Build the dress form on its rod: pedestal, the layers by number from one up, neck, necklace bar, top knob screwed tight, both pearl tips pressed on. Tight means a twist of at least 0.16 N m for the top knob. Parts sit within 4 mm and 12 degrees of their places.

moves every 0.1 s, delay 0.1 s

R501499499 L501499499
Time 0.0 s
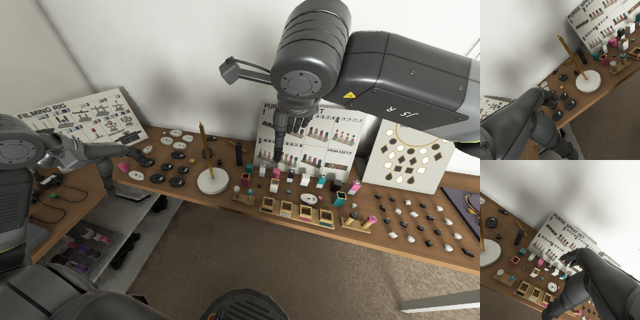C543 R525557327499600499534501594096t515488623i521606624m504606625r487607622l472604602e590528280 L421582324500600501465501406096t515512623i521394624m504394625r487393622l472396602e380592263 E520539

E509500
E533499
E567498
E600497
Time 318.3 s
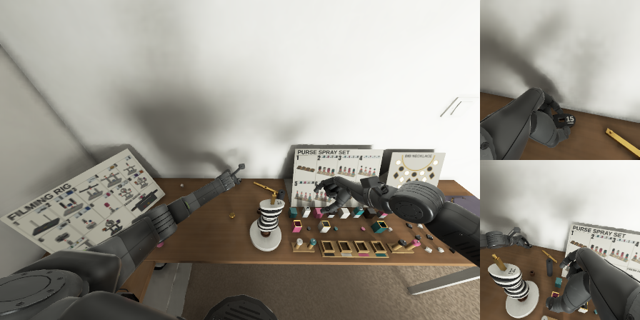C541 R568610328446584504508501600044t515507625i515586625m507544574r490540566l478539559e633575234 L496664395547585524543502410014t516474624i516434625m506456568r490460561l479460555e431610304 E515542

L500465455499521500500t501482495i502517495m500500497l500500498
L499466453499521500500t501481494i502519494m500500497r500499497l500499498e452482492
L498466453499521500500t501480494i502520494m500500497l500499498e454478493
L498467452500520499500m500499498e458476493
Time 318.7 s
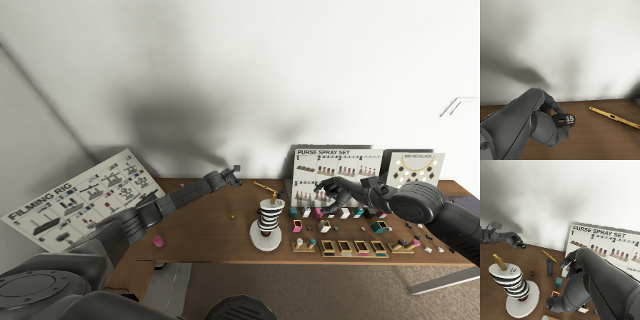C541 R569611328446584504508501600044t515507625i515586625m507544574r490540566l478539559e634576234 L496651377551585511517502401014t516473624i515434625m506456564r490459557l478459552e413605301 E515541

R499499499 L498466451500520499500r499499499l500499499
L497466451499520500500
L497468457499518500500
L498474467499514500500r500499499
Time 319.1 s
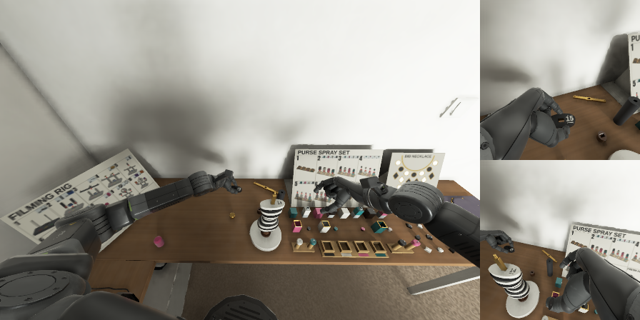C540 R569611328446584504508501600044t515507625i515586625m507544574r490540566l478539559e634576234 L495638359552585497492502400014t516473624i515434625m506455563r490458556l478458551e399595298 E515542

L500482478499509499500
L500491490
Lt500486497i502514496m500499499
L500499500500501500500t500492498i502509498
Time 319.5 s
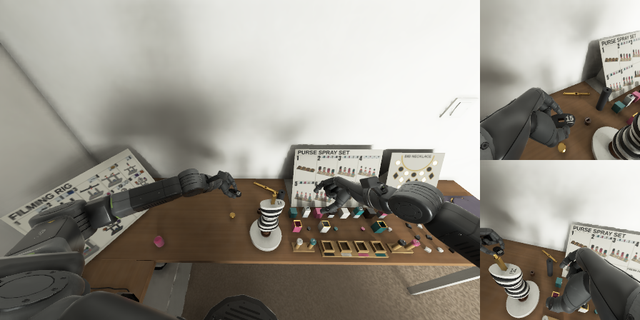C540 R569611328446584504508501600044t515507625i515586625m507544574r490540566l478539559e634576234 L495634353552585493484501401014t516473624i515434625m506455563r490457556l478458551e396592298 E515542

hold
L500499499t500491498r500499500
hold
hold
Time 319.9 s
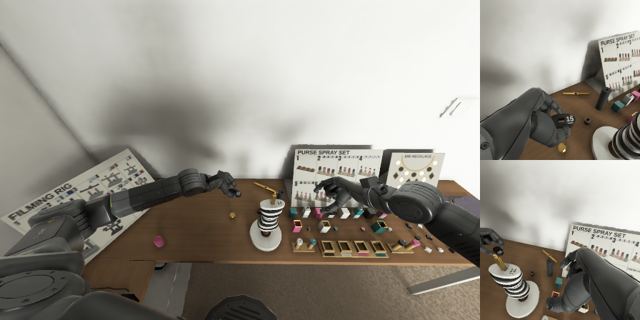C541 R569611328446584504508501600044t515507625i515586625m507544574r490540566l478539559e634576234 L495634353552585492483501401016t516475624i516433626m506454562r490457556l478458551e396592298 E515542

hold
R499499498 L500498499
hold
hold
hold
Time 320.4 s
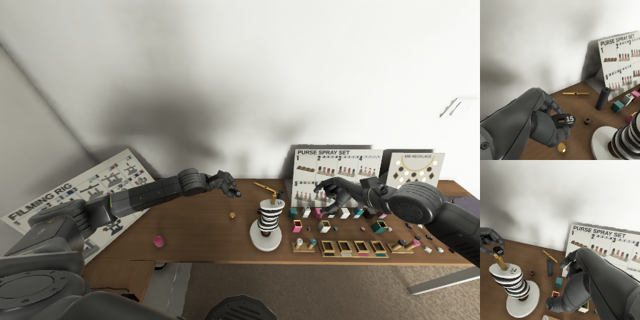C541 R568611328446584504508501600044t515507625i515586625m507544574r490540566l478539559e634576234 L495633353552585492483501401016t516475624i516433626m506454562r490457556l478458551e396592298 E515542

B500500501
B501497508
B504493521
B507488536
B509483549
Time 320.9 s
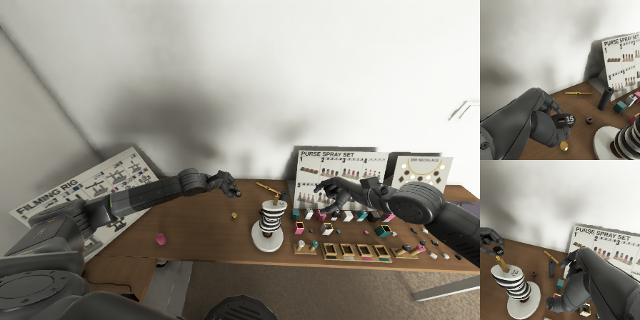C540 R569610328446584504508501600044t515507625i515586625m507544574r490540566l478539559e635576234 L495633353553585492483502401016t516475624i516433626m506454562r490457556l478458551e397592298 E515542

B511479561
B513476570
B515475573
B515475575
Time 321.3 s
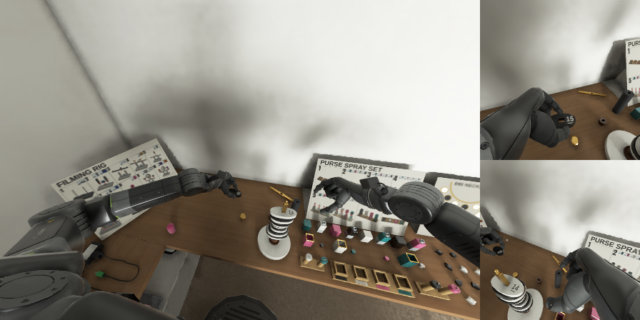C540 R568611328446584504508501600044t515507625i515586625m507544574r490540566l478539559e632576231 L495633353552585492483502401016t516475624i516433626m506454562r490457556l478458551e396592301 E515542

L500500501 B514476573
B513477568
B511480559
Lt502490498 B509484547
